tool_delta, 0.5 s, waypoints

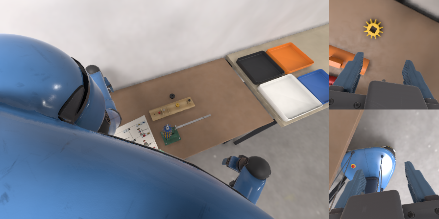R 329 750 71, 6 99 11, 88 0 -47, 70. L -390 813 538, -5 100 7, 82 0 57, 70. Base. Camera 1747, 0 89 45, 100 0 0

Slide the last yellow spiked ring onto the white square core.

R500500500 L524462578502499483500
